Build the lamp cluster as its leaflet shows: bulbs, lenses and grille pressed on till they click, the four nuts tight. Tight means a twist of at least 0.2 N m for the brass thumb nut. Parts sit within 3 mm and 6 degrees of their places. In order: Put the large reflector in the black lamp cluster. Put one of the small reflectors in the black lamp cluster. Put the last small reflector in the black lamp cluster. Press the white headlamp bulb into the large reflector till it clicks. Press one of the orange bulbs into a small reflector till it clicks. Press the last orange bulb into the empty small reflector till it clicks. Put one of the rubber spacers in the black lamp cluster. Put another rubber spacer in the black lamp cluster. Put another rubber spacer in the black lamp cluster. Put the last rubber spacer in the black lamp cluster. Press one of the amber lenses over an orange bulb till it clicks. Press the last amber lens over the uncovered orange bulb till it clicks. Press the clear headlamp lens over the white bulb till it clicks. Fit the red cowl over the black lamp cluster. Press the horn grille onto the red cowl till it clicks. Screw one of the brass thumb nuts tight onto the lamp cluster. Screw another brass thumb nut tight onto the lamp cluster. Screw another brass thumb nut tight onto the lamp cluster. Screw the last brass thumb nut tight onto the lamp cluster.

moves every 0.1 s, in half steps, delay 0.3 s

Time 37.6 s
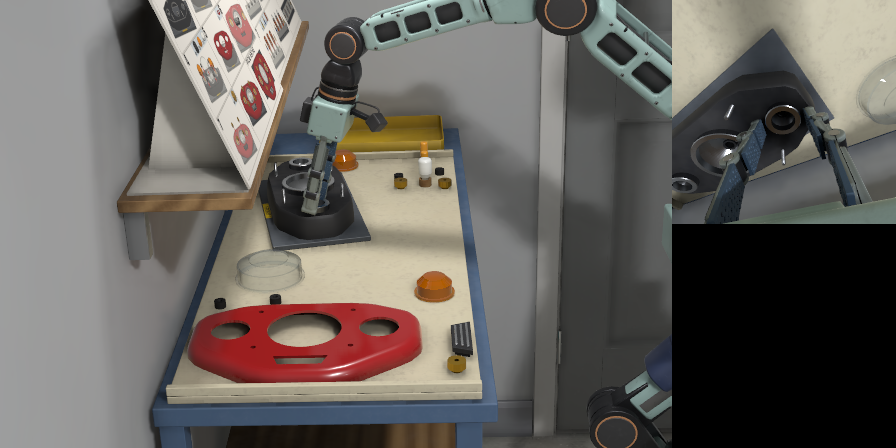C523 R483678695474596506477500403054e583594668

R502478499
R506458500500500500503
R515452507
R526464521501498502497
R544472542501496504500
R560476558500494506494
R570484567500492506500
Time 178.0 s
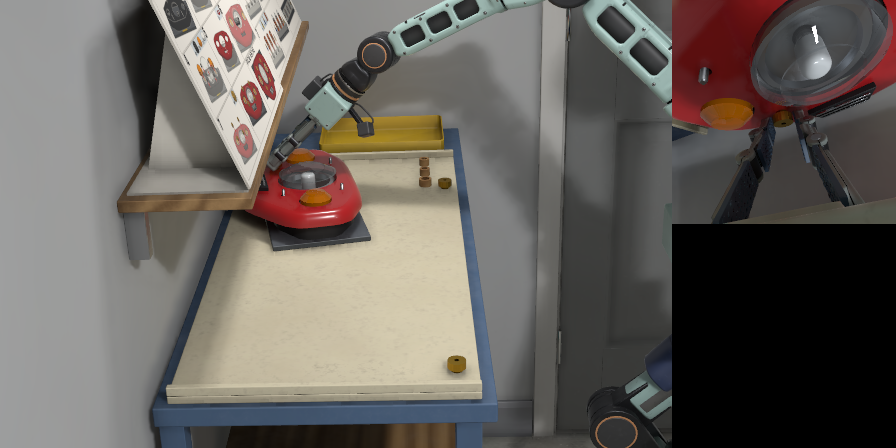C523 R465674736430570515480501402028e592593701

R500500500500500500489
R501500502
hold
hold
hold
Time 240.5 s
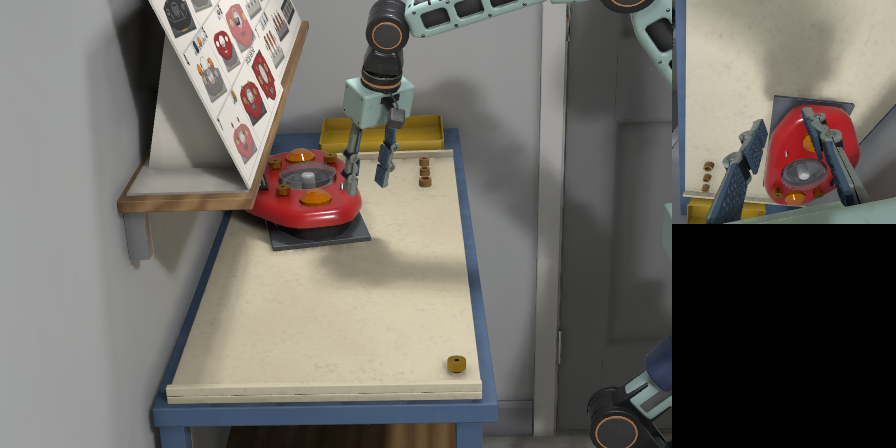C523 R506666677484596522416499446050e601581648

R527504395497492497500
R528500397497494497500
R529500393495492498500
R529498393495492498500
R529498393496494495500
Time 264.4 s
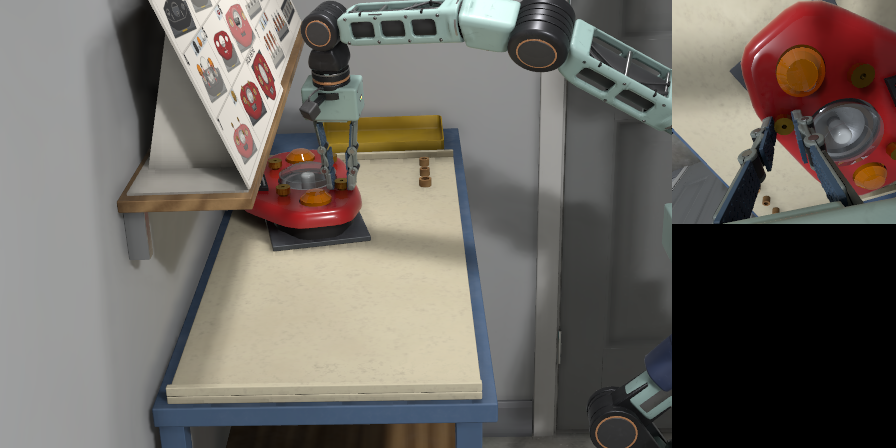C523 R494675706503599514402500521024e574606665

hold
hold
R499476498
R503452497500500500530
R522444497
R546450499e535454478
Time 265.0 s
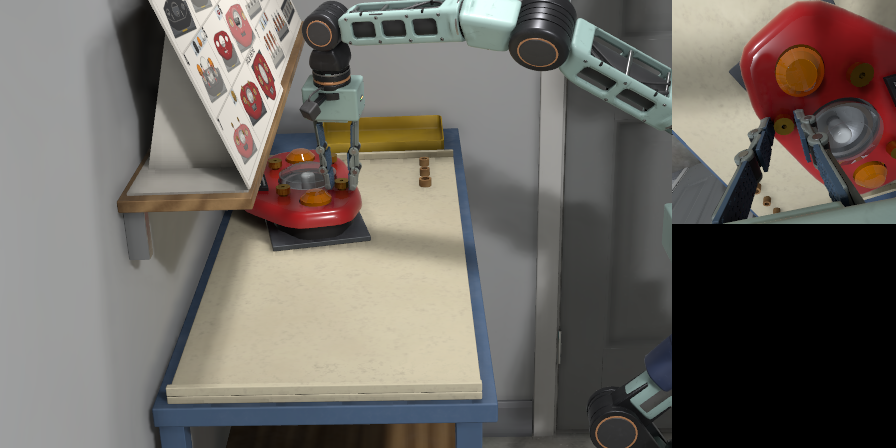C523 R494674706502599514403499522030e574606665

R575460495
R593470493
R593478493
R571482499
R540490499
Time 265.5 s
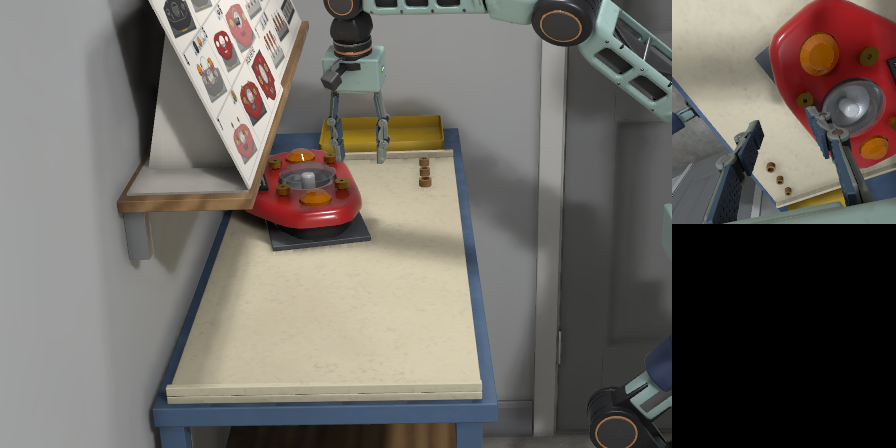C523 R506662705502599514402499522060e582595661

hold
R500502500
hold
hold
hold
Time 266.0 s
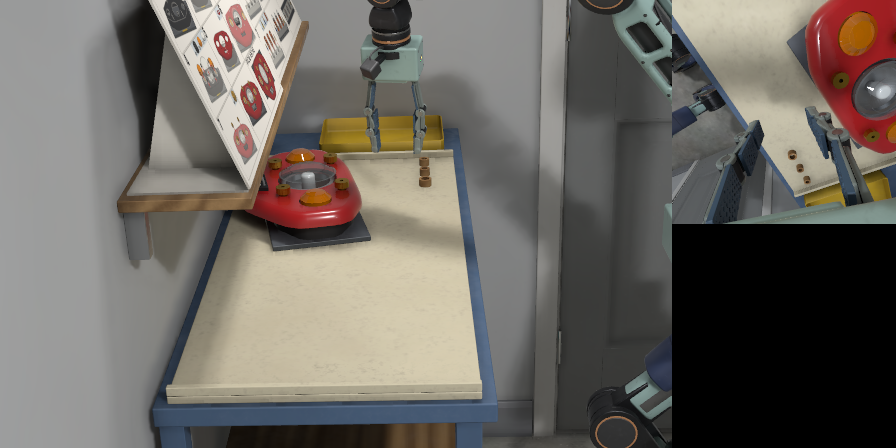C523 R519659704502599513403499522060e596583657

hold
hold
hold
hold
hold
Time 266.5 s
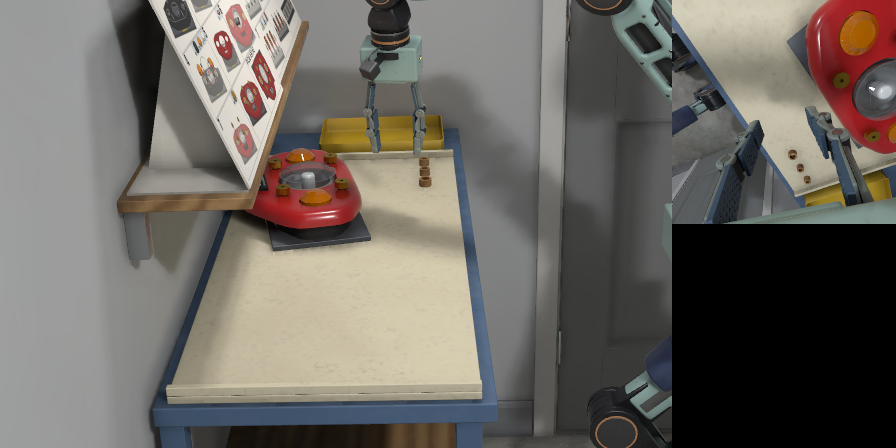C523 R519659704502599514403499522060e596583657

hold
hold
hold
hold
hold
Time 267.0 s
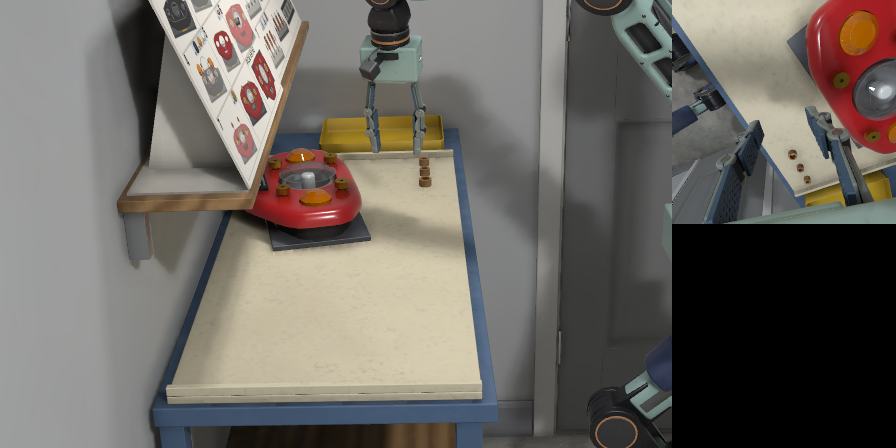C523 R519659704502599514403499522060e596584657

done
